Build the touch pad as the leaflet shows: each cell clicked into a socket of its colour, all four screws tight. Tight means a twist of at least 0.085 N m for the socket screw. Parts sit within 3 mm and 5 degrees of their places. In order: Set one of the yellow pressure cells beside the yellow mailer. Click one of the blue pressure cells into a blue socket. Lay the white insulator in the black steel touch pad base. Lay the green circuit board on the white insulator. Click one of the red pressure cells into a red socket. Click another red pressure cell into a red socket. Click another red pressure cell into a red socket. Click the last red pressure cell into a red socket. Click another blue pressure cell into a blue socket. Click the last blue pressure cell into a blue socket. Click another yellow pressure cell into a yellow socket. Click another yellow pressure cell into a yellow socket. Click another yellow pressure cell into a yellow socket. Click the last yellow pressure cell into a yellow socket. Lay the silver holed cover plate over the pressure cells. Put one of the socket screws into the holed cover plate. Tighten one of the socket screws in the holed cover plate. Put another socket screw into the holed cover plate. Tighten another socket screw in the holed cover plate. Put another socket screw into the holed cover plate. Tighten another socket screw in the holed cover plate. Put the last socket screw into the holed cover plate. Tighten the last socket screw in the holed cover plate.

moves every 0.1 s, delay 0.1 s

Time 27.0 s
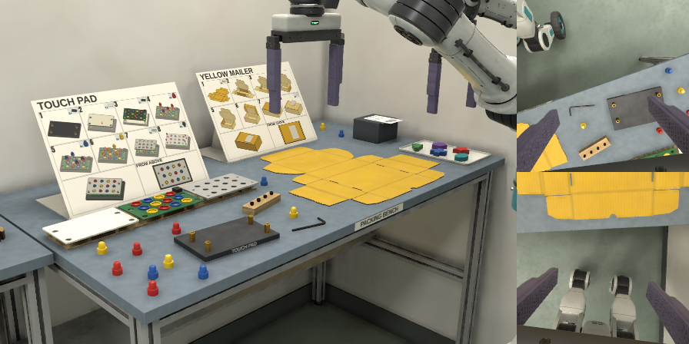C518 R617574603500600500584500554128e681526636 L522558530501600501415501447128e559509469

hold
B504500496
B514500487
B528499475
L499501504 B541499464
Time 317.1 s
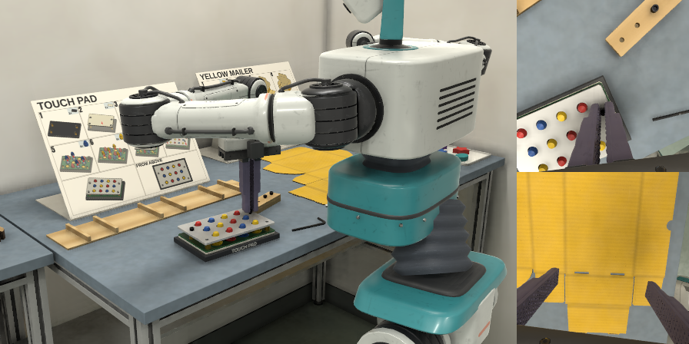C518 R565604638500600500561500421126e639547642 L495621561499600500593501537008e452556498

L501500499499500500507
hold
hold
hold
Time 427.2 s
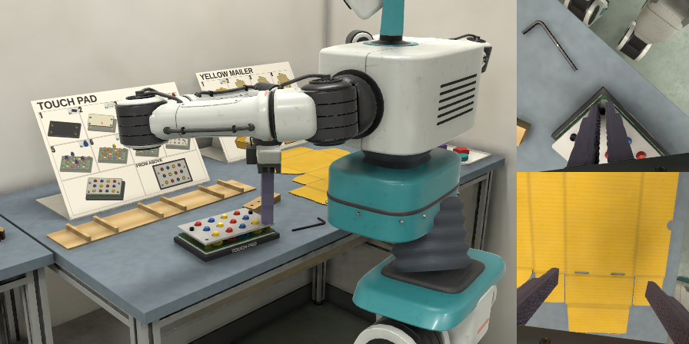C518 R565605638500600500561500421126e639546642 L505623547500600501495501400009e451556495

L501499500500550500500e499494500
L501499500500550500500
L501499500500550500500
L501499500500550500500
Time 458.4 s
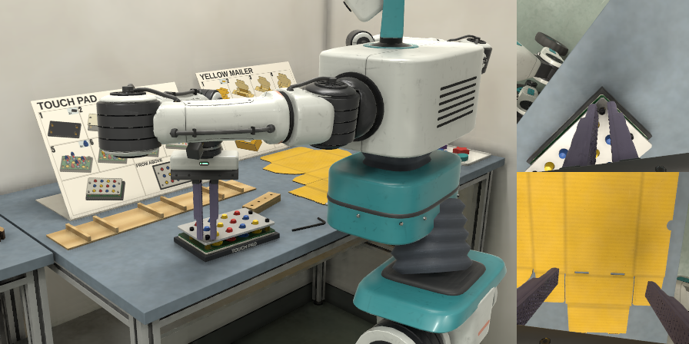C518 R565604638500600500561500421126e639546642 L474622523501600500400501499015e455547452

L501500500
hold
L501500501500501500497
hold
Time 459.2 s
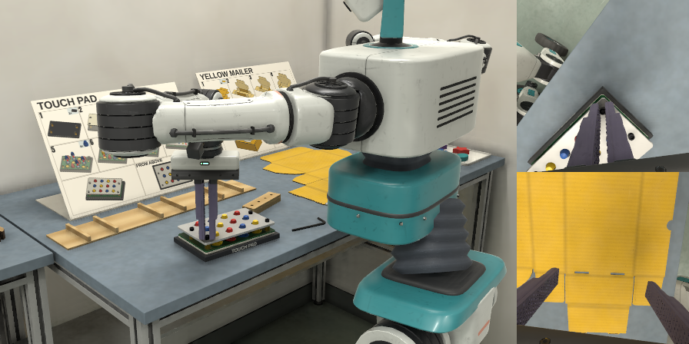C518 R565604638500600500561500421126e639546642 L474622523500600500400500500009e454547452

L500500500500537500500e500496500
L500500500500547500500
L500500500500551500500
L500500501500551499500
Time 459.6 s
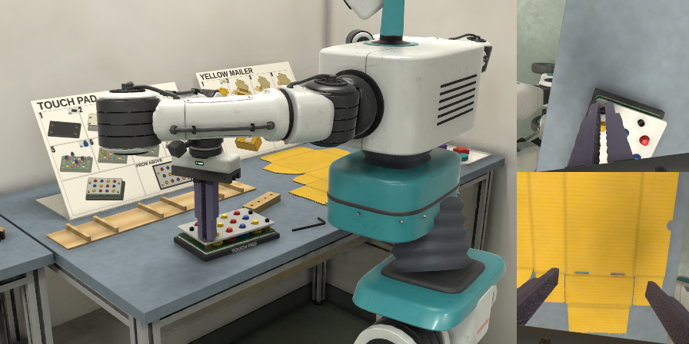C518 R565604638500600500561500421126e639545642 L473622523500600500419500559009e454547452

L500500501500551500500
L500500501500552500500e500497502
L500500501500552500500
L500500501500552500500
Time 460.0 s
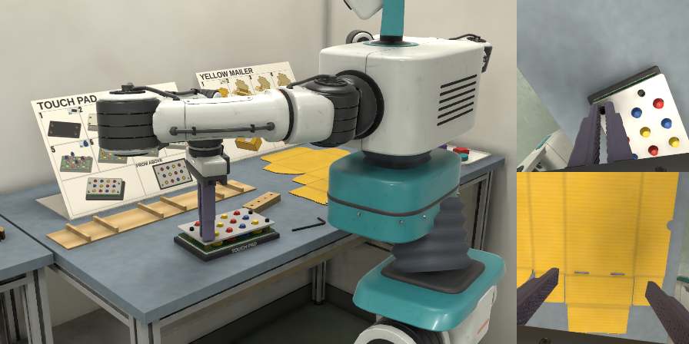C518 R565605638500600500561500421126e639546642 L473622524500600499474501597009e454546452

L500500501500552500500
L500500501500551500500e500498501
L501500501500551500500
L501500500500552500500
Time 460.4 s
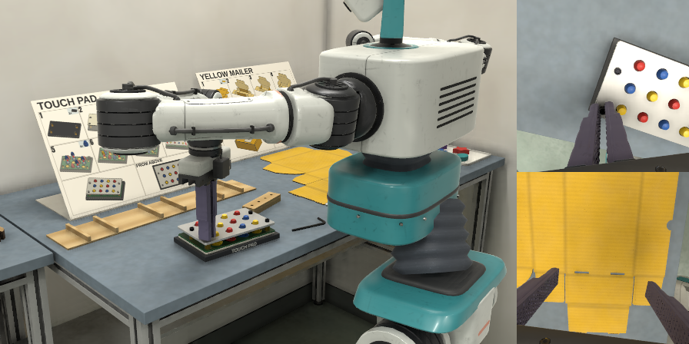C518 R565605638500600500561500421126e639547642 L473622525499600499550502587009e454546453

L501500500500552499500
L501500500500550499500e500497499
L501500500500542500500
L500500500500531500507
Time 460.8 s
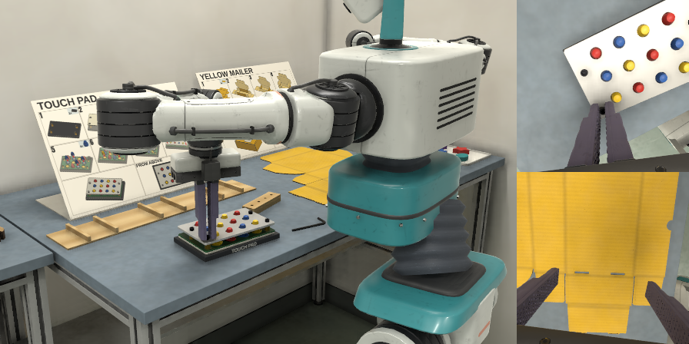C518 R565604638500600500561500421126e639546642 L474622525499600499598501519009e454545453

L500500500500517499500
hold
hold
L500499500
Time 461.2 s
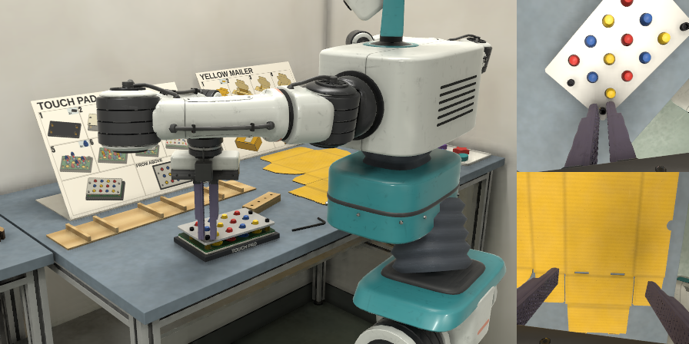C518 R565605638500600500561500421126e639546642 L474622525499600500600501497016e454546452

L500498500500497500500
L500497500500493500500
L500497500500484500500
L500498500500474500500
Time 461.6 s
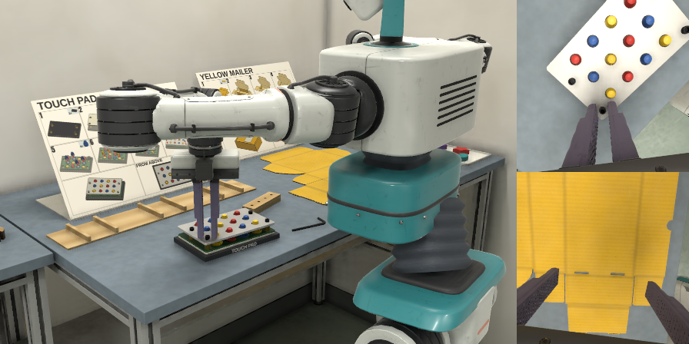C518 R565604638500600500561500421126e639546642 L474621525499600500600501506016e454546452

L500499500500463500500
L499499500500454500500e500498499
L499499500500450500500
L500500500500450501500
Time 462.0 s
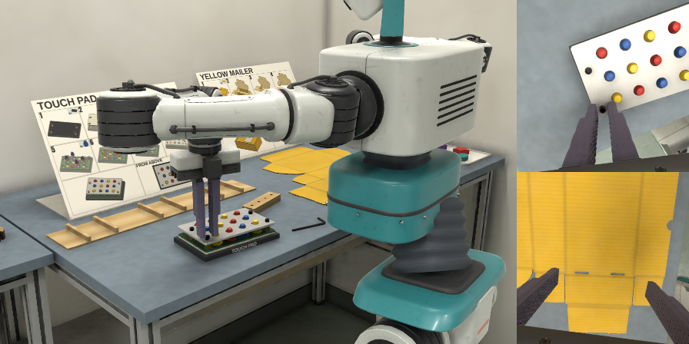C518 R565604638500600500561500421126e639545642 L473620525500600499579501561016e454545452

L501501500500450501500
L501500500500449500500e500498500
L500499500500449500500
L500499500500449500500
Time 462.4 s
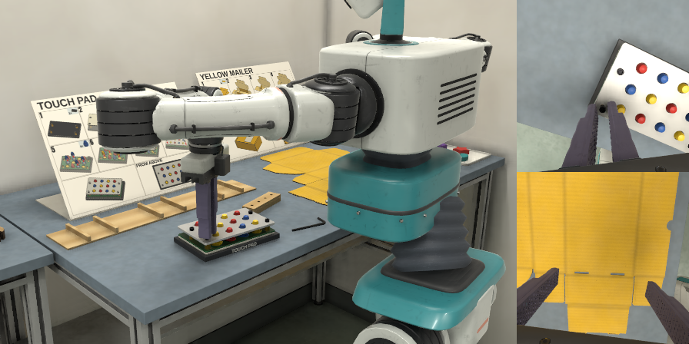C518 R565605638500600500561500421126e639545642 L473621524500600499514501599016e454545452

L500500500500449500500
L500501499500450500500
L500502500500450500500e500499500
L500502500500449500500
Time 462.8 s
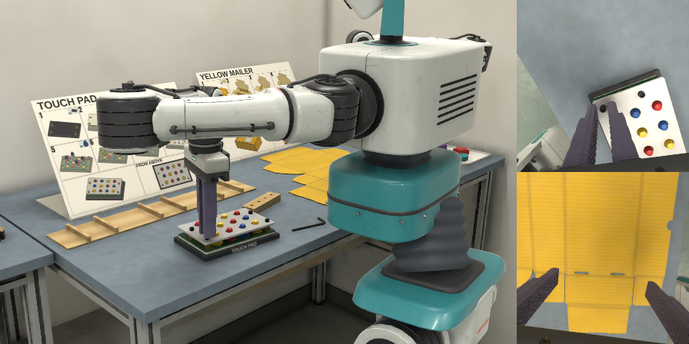C518 R565604638500600500561500421126e639545642 L473621523500600499450501586016e454546452

L500502500500449500500
L500503500500451500500
L500502500500459500500
L500501500500469500500e500498501
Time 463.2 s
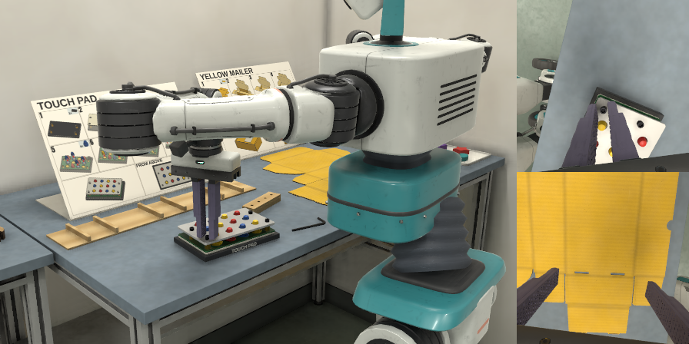C518 R565604638500600500561500421126e639546642 L474622523501600500404501528016e454547452

L500501500500483500500
hold
hold
hold
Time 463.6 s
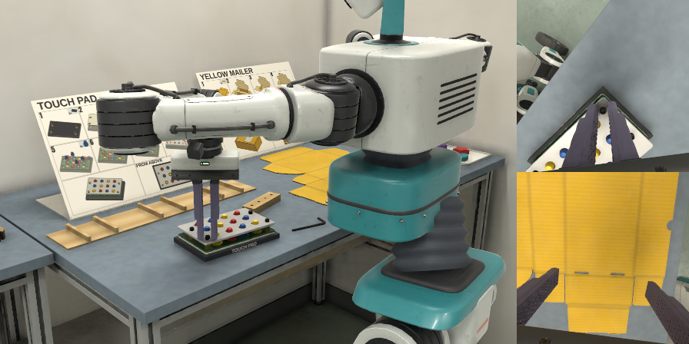C518 R565605638500600500561500421126e639545642 L474622523501600500400501499016e454546452

L500500500500500500496
hold
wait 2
L500500500500500500497
hold
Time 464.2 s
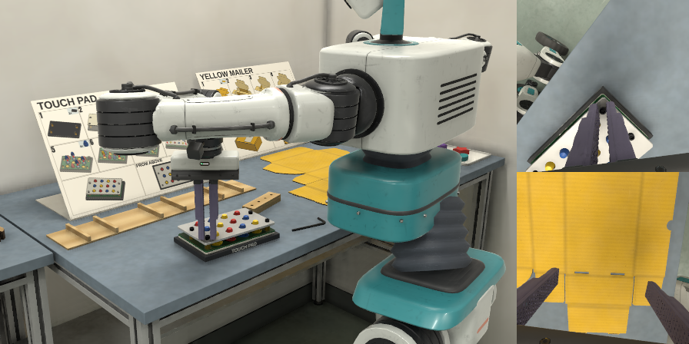C518 R565604638500600500561500421126e639545642 L474622523501600500400501499009e454546452

L500500500500500500497
hold
L500500500500507500500
L500500500500518500500
L500500500500531500500
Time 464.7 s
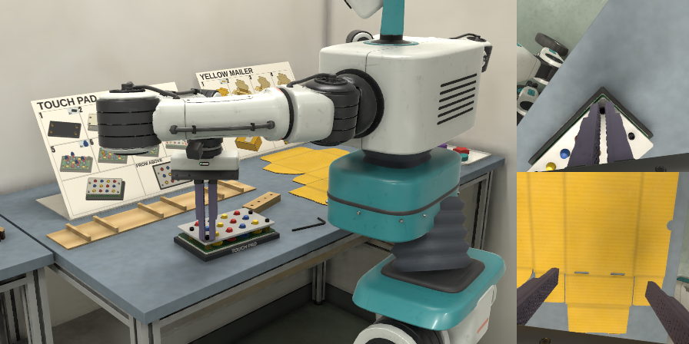C518 R565604638500600500561500421126e639545642 L474622523501600500400501503009e454546452

L500500500500543500500
L500500500500549500500
L500500499500551500500e501497501
L500500499500552500500
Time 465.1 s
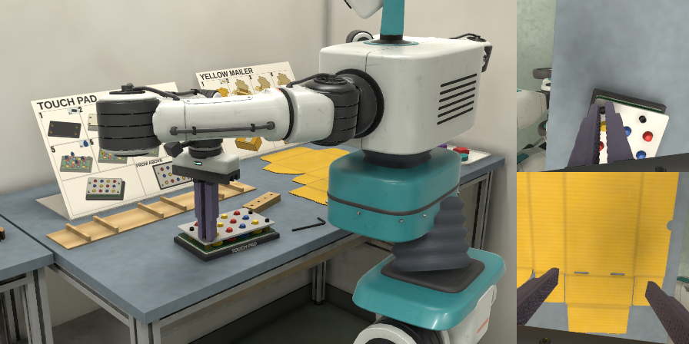C518 R565605638500600500561500421126e639546642 L473622523501600500425501566009e454546452

L500500499500552500500
L500500499500551500500
L500500500500551500500e500497502
L500500500499552501500
